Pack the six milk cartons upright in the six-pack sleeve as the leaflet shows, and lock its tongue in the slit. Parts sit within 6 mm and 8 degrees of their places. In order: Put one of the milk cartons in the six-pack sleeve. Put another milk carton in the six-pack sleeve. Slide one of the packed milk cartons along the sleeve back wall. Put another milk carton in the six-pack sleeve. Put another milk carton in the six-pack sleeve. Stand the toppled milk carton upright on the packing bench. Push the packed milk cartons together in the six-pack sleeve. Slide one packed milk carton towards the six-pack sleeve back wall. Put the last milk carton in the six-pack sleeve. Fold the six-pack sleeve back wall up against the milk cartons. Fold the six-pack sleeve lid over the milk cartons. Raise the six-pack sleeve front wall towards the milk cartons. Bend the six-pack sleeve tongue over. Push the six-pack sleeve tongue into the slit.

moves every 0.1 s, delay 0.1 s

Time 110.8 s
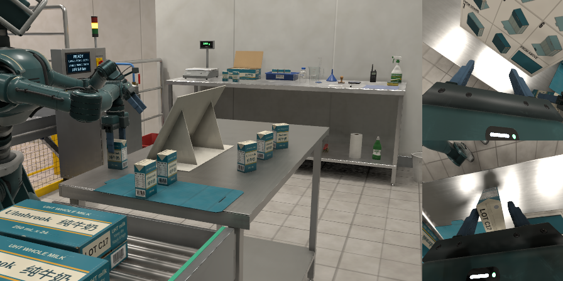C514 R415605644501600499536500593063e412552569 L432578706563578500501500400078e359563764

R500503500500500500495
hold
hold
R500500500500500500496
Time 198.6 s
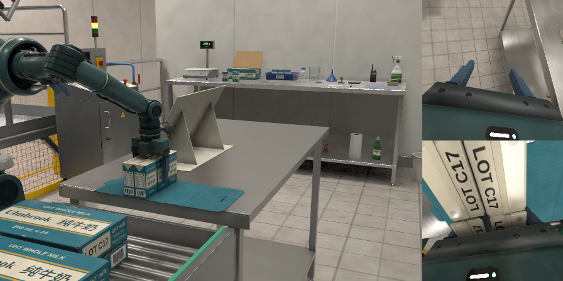C514 R455612588499600498591500459089e408520542 L337566751542578546574500432078e245551737

hold
R500500499500500500497
hold
R499500500500500500497
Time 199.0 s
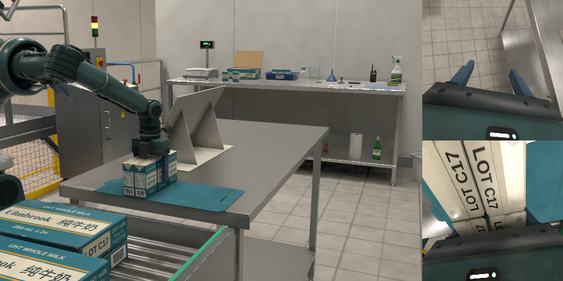C514 R455612588499600499591500459083e408520542 L337566751542578546574500432078e245551737

hold
R500500500500500500497
hold
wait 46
R500500500500500500516
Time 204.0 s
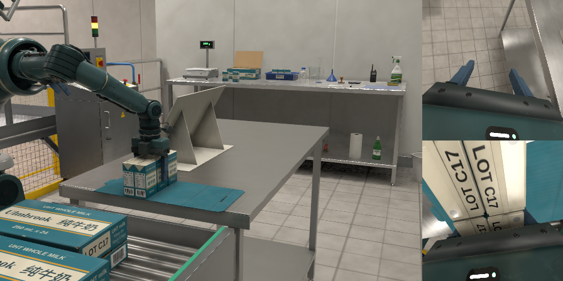C514 R455612588500600499591500459080e408520542 L337566751542578546574500432078e245551737

hold
hold
hold
hold
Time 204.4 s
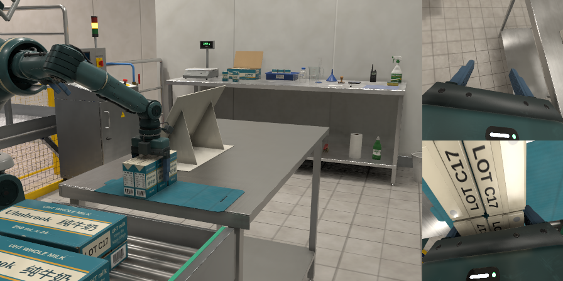C514 R455612588500600499591500459096e408520542 L337566751542578546574500432078e245551737

hold
R500487500e494502495
R500473500
R500461501
R499454500500500500500
